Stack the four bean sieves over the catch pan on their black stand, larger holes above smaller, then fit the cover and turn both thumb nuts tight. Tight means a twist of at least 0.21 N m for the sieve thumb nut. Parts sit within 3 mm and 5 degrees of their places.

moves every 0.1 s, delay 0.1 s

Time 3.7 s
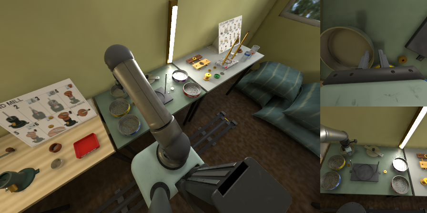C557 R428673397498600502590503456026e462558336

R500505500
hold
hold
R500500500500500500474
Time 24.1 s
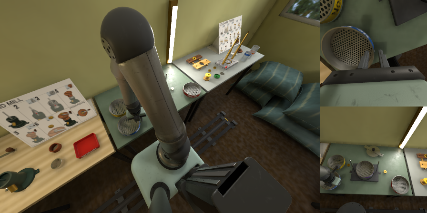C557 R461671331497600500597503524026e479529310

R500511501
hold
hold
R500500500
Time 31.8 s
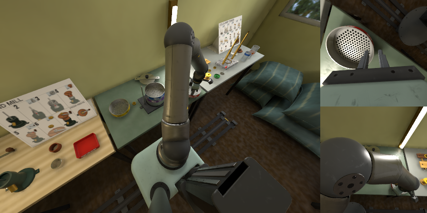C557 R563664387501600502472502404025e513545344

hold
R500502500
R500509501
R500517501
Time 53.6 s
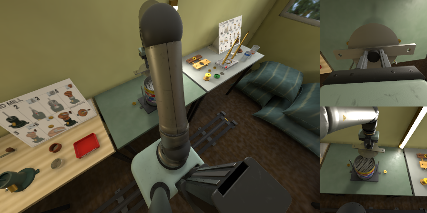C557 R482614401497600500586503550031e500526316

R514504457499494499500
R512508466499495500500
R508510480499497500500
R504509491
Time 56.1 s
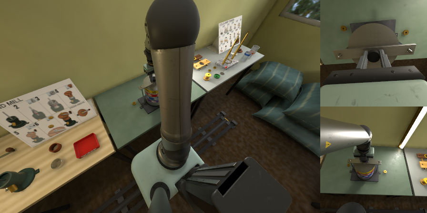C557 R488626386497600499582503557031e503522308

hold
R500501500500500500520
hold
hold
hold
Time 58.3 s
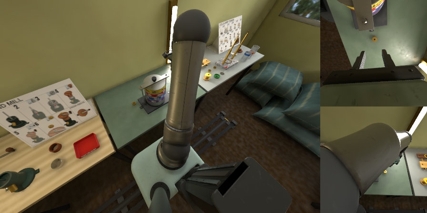C557 R523634412501600497445503583045e518535333

R502555502500500500500
R499554501
R498548501
R499540500
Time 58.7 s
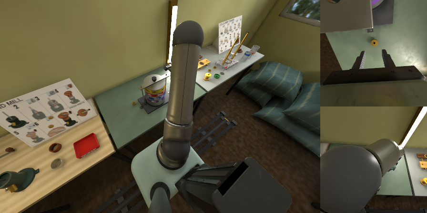C557 R524658414501600497444503583045e519545343

R499529500
R500519500
R500509500
hold
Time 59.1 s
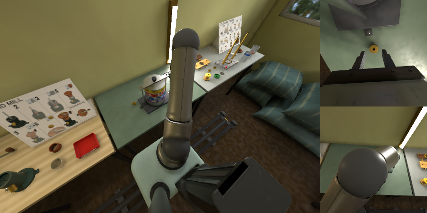C557 R524671414501600497444503583045e520551349

hold
R500507500
R500514501
R500517501
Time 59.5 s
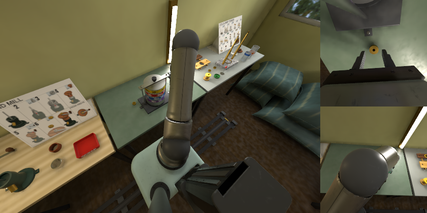C557 R524673414501600497444503583045e520552350

R500515500
R500511499
R500506499
R500502500
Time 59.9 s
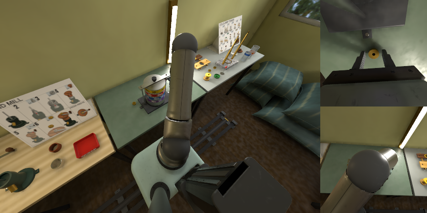C557 R524680414501600497444503583045e521556353

hold
R500500500500500500460
R500500500500500500460
R500500500500500500465
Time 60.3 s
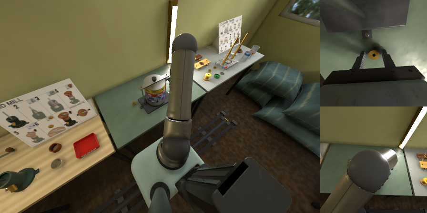C557 R524680414501600497444503583034e521556353

hold
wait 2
R501490501500499500500
R502478502500498500500
R504465503500493500500
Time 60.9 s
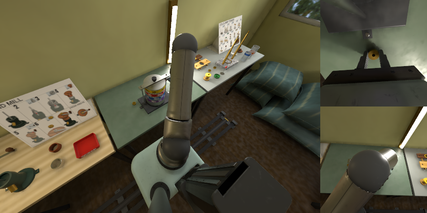C557 R524679414501600497444503582029e521555352

R506456504500489500500e501479482
R505448503500487500500
R501445501500485500500
R499445499500485500500
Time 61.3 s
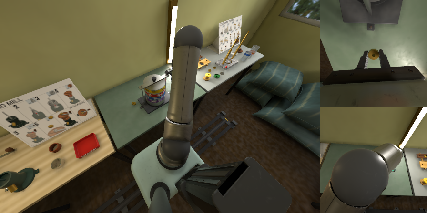C557 R526657415501600498430503571029e522544342

R496445497500486500500
R491447492499486500500
R487451487499485500500
R479458481500485500500
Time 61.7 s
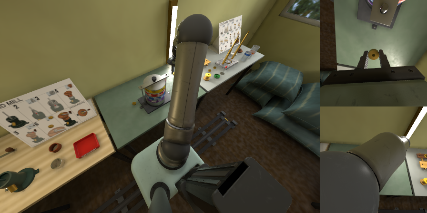C557 R523633412502600498416503554029e521534331

R473465476500486500500
R471475476499488500500
R474486478499491500500
R482497484500495500500
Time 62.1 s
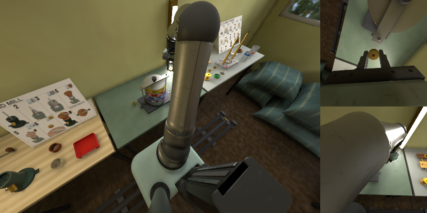C557 R512620402502600498407503536029e517527319

R489504490500498500500
R495505495
R497503498
hold
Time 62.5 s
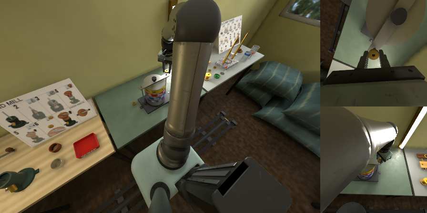C557 R508620398503600498406503533029e516526317

hold
hold
hold
R500501501
R500503501
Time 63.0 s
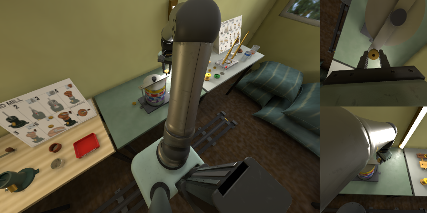C557 R508621398503600498406503533029e516526318

R500504500
R500504499
R499504499
R499505500
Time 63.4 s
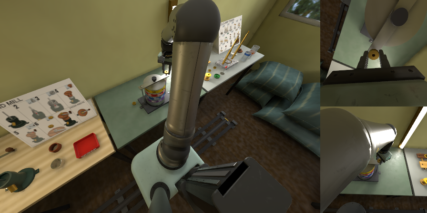C557 R508622398503600498406503533029e516526318

R500505500
R500504500
R500504500
R500504500
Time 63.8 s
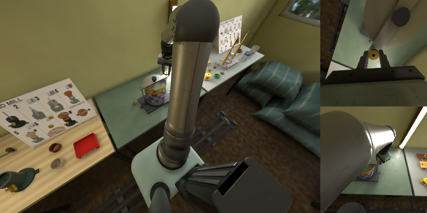C557 R507625398503600498406503533029e516526319

hold
hold
R501501500500522500500
R501502500500545500500
R501502500500554500500
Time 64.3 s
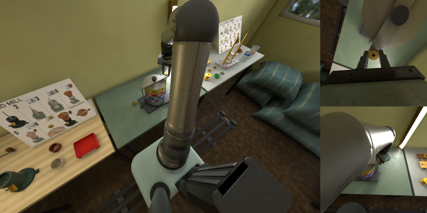C557 R507625398502600498411503545029e516527319

R501502500500555500500
R501502500500554500500
R500502500500555500500
R500502500500555500500
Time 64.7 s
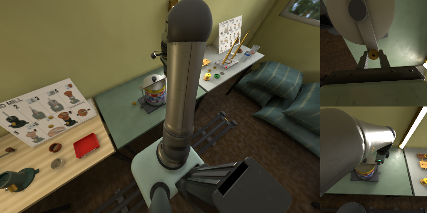C557 R507625399500600497481503598029e511526319

R500502499500555500500
R501502499500554500500
R501502499500554500500
R501502499500555500500
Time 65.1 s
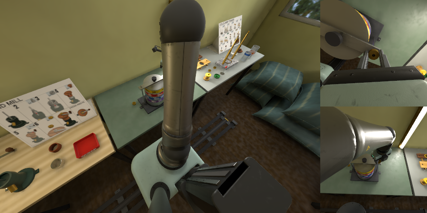C557 R508625400498600498550503586029e508526318

R501502499500555500500
R501502499499555500500
R501502499499555500500
R501502499500555500500
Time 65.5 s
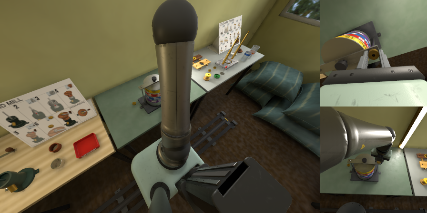C557 R509625400497600501598503522029e505527318

R501502499500555500500
R501502499499554500500
R500502499499554500500
R500501499500555500500e485503501
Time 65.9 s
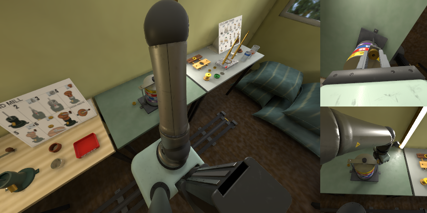C557 R510625399499600502577503436029e499527318

R500501499500555500500
R500501499500555500500
R500502500500554500500
R500502500500554500500
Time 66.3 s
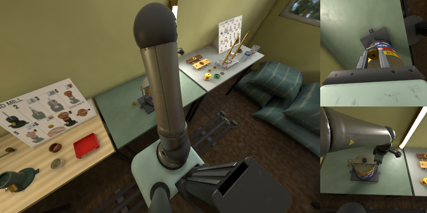C557 R509625398501600503515503401029e494528319

R500501500500554500500
R500501500500554500500
R500501500500554500500
R500501500500554500500
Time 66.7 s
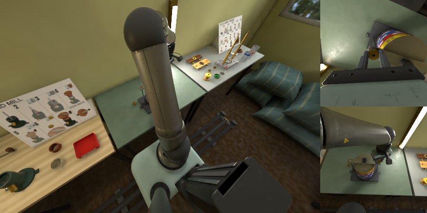C557 R509625398502600502438503422029e488530319

R500501500500554500500
R501501500500554500500
R501501500500551500500
R501501500500532500500
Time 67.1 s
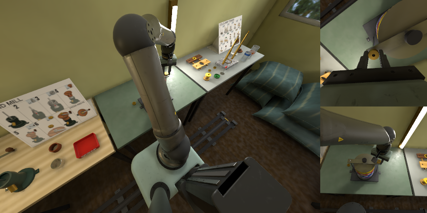C557 R508625398503600499400502492029e481533320

hold
hold
hold
R500501500500497500514
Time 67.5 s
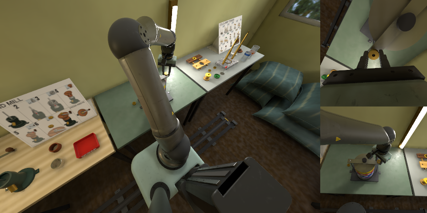C557 R508625398502600499402502520029e478535321

R500501500500491500511
R500501500500474500500
R500500500500457500500
R501500500500450500500
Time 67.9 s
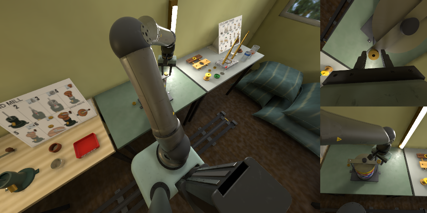C557 R508626398503600499400502492040e482533320

R500500500500449500500
R500499500500449500500
R500499500500450500500
R500500500500450500500
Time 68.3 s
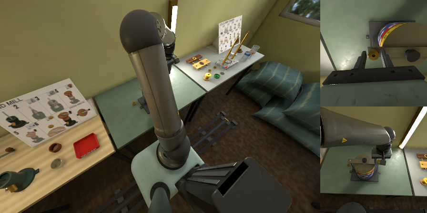C557 R509626398503600501428503431040e487531319

R500500500500449500500
R500500500500449500500
R500500500500449500500
R500500500500449500500
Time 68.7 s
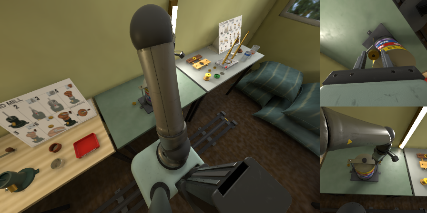C557 R509626398501600503497503400040e493529319

R500500500500450500500
R500500500499450500500
R501499500499449500500
R500500500500449500500
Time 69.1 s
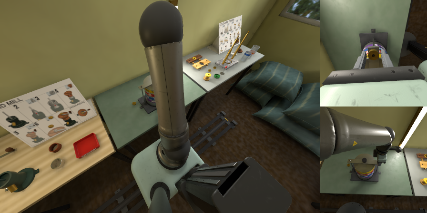C557 R510625399499600502574502433040e500527319

R500500500500449501500
R500500500500449500500
R500500500500450500500
R500500500500449500500
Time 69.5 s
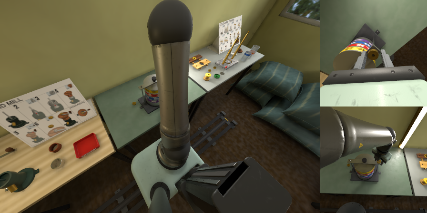C557 R509625400497600501600503505040e504527318

R500500500500449500500
R500499500500449500500
R500499500500450500500
R501500500500449500500
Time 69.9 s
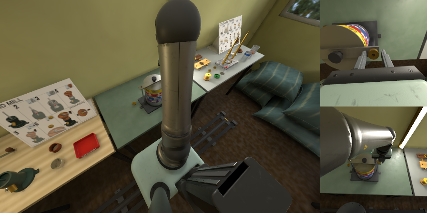C557 R508625400498600499568503573040e508526318

R500501500500449500500
R500500500500449500500
R500500500500453500460
R500500500500474500500
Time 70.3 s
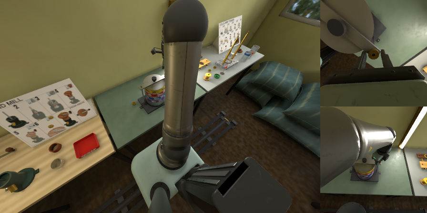C557 R508625400499600497507503600040e511526319

R499500500500500500500
R499500499500525500500
R499500500500542500500
R499500500500550500500
